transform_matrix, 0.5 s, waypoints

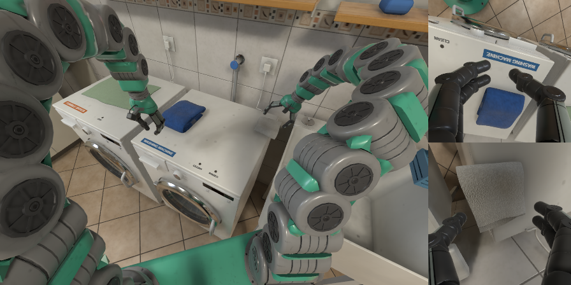R 594 -475 72, 26 26 -93, 70 61 37, 99, tips 0 -58 146, 12 57 147, -12 58 147. L 550 100 175, 0 0 -100, 50 87 0, 26, tips 0 22 145, 12 -21 147, -12 -21 146. Camera 26 -19 639, 64 -16 -75, -24 -97 0
right matrix: -0.662 0.701 0.264 0.594 0.749 0.610 0.258 -0.475 0.020 0.369 -0.929 0.072; gripper: 0.099; thumb: 0.000 -0.058 0.146; index: 0.012 0.057 0.147; middle: -0.012 0.058 0.147
left matrix: -0.868 0.496 0.001 0.550 0.496 0.868 0.001 0.100 0.000 0.001 -1.000 0.175; gripper: 0.026; thumb: 0.000 0.022 0.145; index: 0.012 -0.021 0.147; middle: -0.012 -0.021 0.146

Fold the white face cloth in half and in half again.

right matrix: -0.735 0.594 0.327 0.594 0.678 0.642 0.358 -0.474 0.002 0.485 -0.875 0.017; thumb: 0.000 -0.059 0.146; index: 0.012 0.058 0.147
left matrix: -0.868 0.496 0.001 0.550 0.496 0.868 0.002 0.100 0.000 0.003 -1.000 0.175
